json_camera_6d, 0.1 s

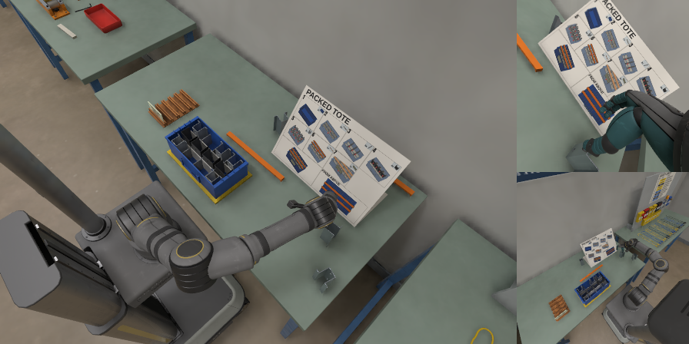R 197 115 969, 0 52 85, 58 -69 42, 52, tips 13 7 105, 18 72 106, 4 71 105. Base. Camera 1031, 0 -52 -85
{"arm": {"position": [0.197, 0.115, 0.969], "rotation": [-0.811, -0.502, 0.300, 0.585, -0.692, 0.423], "gripper": 0.052, "thumb": [0.013, 0.007, 0.105], "index": [0.018, 0.072, 0.106], "middle": [0.004, 0.071, 0.105]}, "base": [0.000, 0.000, 0.000]}

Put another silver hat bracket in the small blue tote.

{"arm": {"position": [0.227, 0.138, 0.957], "rotation": [-0.734, -0.579, 0.355, 0.679, -0.623, 0.388], "gripper": 0.052, "thumb": [0.013, 0.007, 0.105], "index": [0.018, 0.072, 0.106], "middle": [0.004, 0.071, 0.106]}, "base": [0.000, 0.000, 0.000]}
